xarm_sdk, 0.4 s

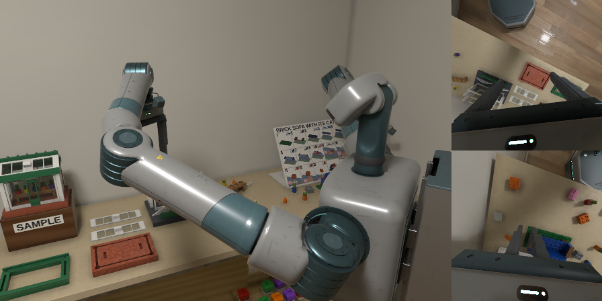R 202 -831 905, 0 0 -100, 43 90 0, 24. L 667 82 1164, 0 0 -100, 0 100 0, 128. Base. Camera -84 763 1561, 53 -77 -35, -83 -55 -2
right.set_servo_cartesian([202.0, -830.5, 905.4, 179.9, 0.2, 154.6])
right.set_gripper_position(158)
left.set_servo_cartesian([667.2, 82.2, 1164.2, 179.9, -0.1, 180.0])
left.set_gripper_position(850)
base.move(0.0, 0.0, 0.0)

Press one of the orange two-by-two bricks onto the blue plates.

right.set_servo_cartesian([103.3, -828.6, 876.5, 179.8, -0.1, 157.8])
right.set_gripper_position(379)
left.set_servo_cartesian([667.5, 82.0, 1164.0, 179.9, -0.1, 180.0])
